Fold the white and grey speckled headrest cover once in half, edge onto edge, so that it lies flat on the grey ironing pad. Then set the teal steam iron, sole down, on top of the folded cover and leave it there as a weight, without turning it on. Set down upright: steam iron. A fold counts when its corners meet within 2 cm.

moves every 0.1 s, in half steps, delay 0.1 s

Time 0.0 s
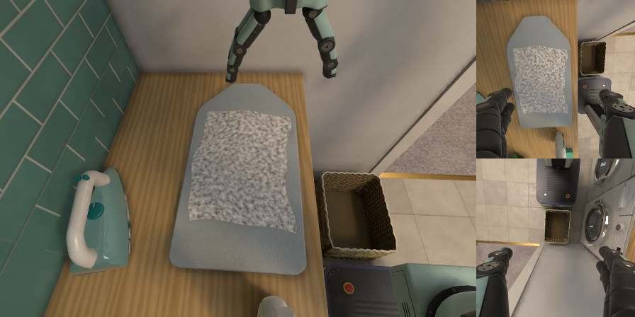C559 R646585348500600500400500507152t500408677i515590678m485590678e698505277 L515574343500600500600500493152t500592677i515409678m485409678e544504259

hold
R496500498t500502500i500499500m500499500 L498500498500502500500t500498500i500501500m500501500
R490500495500502500500t500506503i500495502m500495502 L494502496500504500500t500493503i500505502m500505502
R481502491500506500500t500501500i500499500m500499500 L490506493500508500500t500499500i500502500m500502500
R471502488500508502500t500503499i500496499m500496499 L487508489500512500500t500497500i500504500m500504500
R461504483498508502500 L483510487500516500500i500503499m500503499
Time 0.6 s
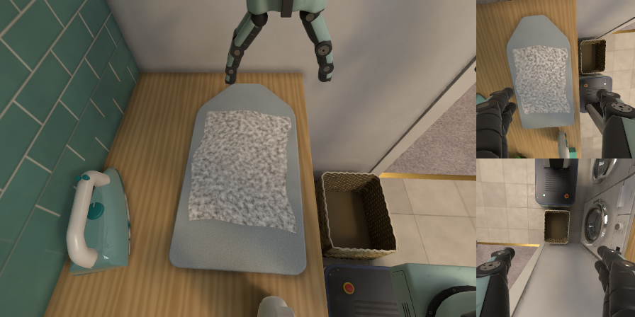C559 R642585346499600500401499510152t500412678i515587679m485587679e697505276 L513575341500600500599500487152t500588677i515413679m485413679e544504258

R455504481498510502500t500503499i500497499m500497499 L481510483500520500500t500497499i500504499m500504499
R446506476498514502500t500504500i500496500m500496500 L478512478500524500500t500497499i500504499m500504499
R436506473500516502500t500504500i500495500m500495500 L472516474500526500500t500496500i500504500m500504500
R428508468500516502500t500505500i500495500m500495500 L468520472500530500500t500494500i500505500m500505500
R422510466498518504500i500495500m500495500 L466522471500534500500t500496500i500505500m500505500
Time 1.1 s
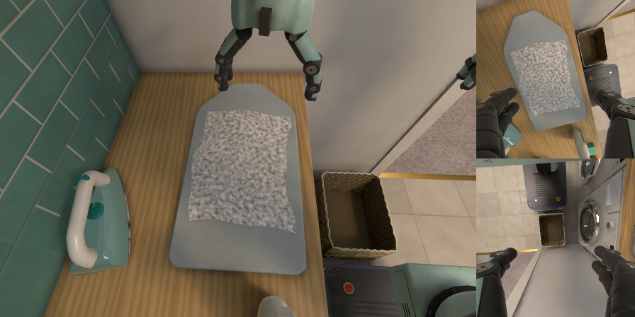C559 R627587340498600499403498523139t500418677i515579678m485579678e689506277 L507579335500600500594500466140t500582677i515420678m485420678e543503255

R417512464498520504500t500505500i500495500m500495500 L464522471500536500500t500495500i500505500m500505500
R415510463498520504500t500507500i500495500m500495500 L464522469500536500500t500493500i500505500m500505500
R413510461498520504500t500509500i500495500m500495500 L464522467500536500500t500491500i500505500m500505500
R413510461498520504500t500507500i500495500m500495500 L466524467500536500500i500505500m500505500
R413512461498520504500t500507500i500495500m500495500 L466524469500536500500t500493499i500505500m500505500
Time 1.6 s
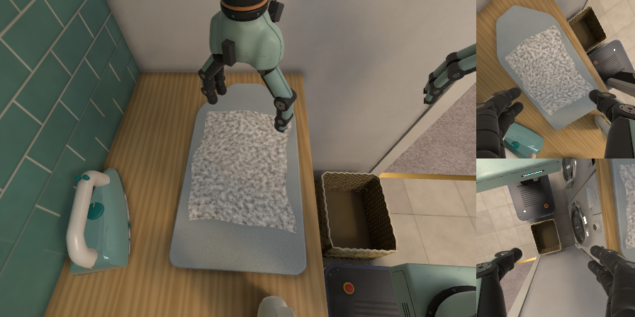C559 R605590330495600497409497540121t500429677i515572678m485572678e677508277 L498585327500600500577500437121t500571677i515428678m485428678e543503252

R413512463498520504500i500495500m500495500 L466526471500536500500i500505500m500505500
R415514463500520504500t500506500i500495500m500495500 L466526471500536502500t500494500i500505500m500505500
R419516464500520504500i500495500m500495500 L464528473500536502500t500501500i500505500m500505500
R420516464498520506500t500506500i500495500m500495500 L466528473500536500500t500498500i500505500m500505500
R420516466498520506500t500500499i500495500m500495500 L466530471500536500500t500499500i500505500m500505500
